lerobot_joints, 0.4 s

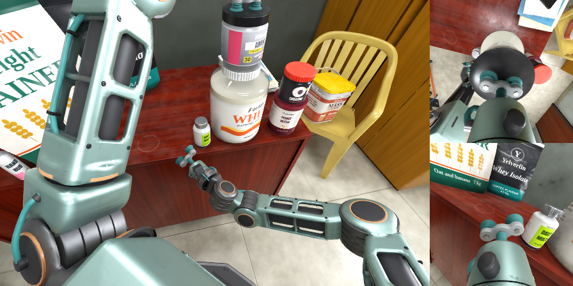R joints 70 -10 64 92 -33 27 34, 377 334 59, 28 96 0, 80 -23 55, 40. L joints 139 9 1 41 -46 -101 -94, 630 287 418, 1 1 -100, 71 -71 0, 0. Torso joints 537. Camera 115 42 574, 54 35 -77, 55 -84 0
{"right_j1.pos": 70.4, "right_j2.pos": -10.3, "right_j3.pos": 63.7, "right_j4.pos": 91.8, "right_j5.pos": -32.5, "right_j6.pos": 27.2, "right_j7.pos": 34.4, "right_grip.pos": 100, "left_j1.pos": 139.4, "left_j2.pos": 9.3, "left_j3.pos": 1.4, "left_j4.pos": 40.5, "left_j5.pos": -46.3, "left_j6.pos": -101.5, "left_j7.pos": -94.3, "left_grip.pos": 0, "t1.pos": 537.2}

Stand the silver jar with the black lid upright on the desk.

{"right_j1.pos": 70.4, "right_j2.pos": -10.3, "right_j3.pos": 63.6, "right_j4.pos": 91.9, "right_j5.pos": -32.7, "right_j6.pos": 27.2, "right_j7.pos": 34.3, "right_grip.pos": 100, "left_j1.pos": 147.3, "left_j2.pos": 10.1, "left_j3.pos": -9.5, "left_j4.pos": 53.4, "left_j5.pos": -60.5, "left_j6.pos": -94.0, "left_j7.pos": -87.4, "left_grip.pos": 0, "t1.pos": 537.9}
